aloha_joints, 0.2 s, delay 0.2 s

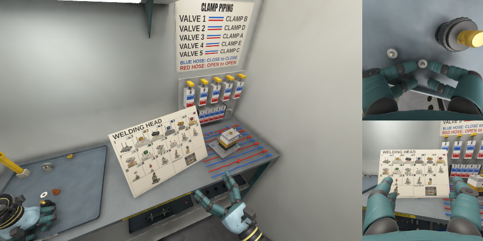R joints -38 37 -22 135 9 9 93, 356 -64 1012, 76 64 7, 64 -77 0, 112, tips 19 -66 131, 19 66 131, -19 66 131, -19 -66 131. L joints 56 119 -105 112 -91 43 -49, 170 551 851, -1 0 -100, 76 -65 0, 17, tips 19 17 109, 19 -17 109, -19 -16 109, -19 17 109. Torso joints 754. Base. Camera 135 15 1466, 77 12 -62, 16 -99 0
[0.979, 2.083, -1.837, 1.957, -1.581, 0.744, -0.863, 0.15, 0.019, 0.017, 0.109, 0.019, -0.017, 0.109, -0.019, -0.016, 0.109, -0.019, 0.017, 0.109, -0.668, 0.646, -0.376, 2.363, 0.164, 0.149, 1.622, 1.00, 0.019, -0.066, 0.131, 0.019, 0.066, 0.131, -0.019, 0.066, 0.131, -0.019, -0.066, 0.131, 0.754, 0.000, 0.000, 0.000]

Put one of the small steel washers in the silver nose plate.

[0.979, 2.081, -1.838, 1.957, -1.583, 0.742, -0.861, 0.07, 0.019, 0.012, 0.109, 0.019, -0.012, 0.109, -0.019, -0.011, 0.109, -0.019, 0.012, 0.109, -0.668, 0.646, -0.376, 2.363, 0.164, 0.149, 1.622, 1.00, 0.019, -0.066, 0.131, 0.019, 0.066, 0.131, -0.019, 0.066, 0.131, -0.019, -0.066, 0.131, 0.754, 0.000, 0.000, 0.000]
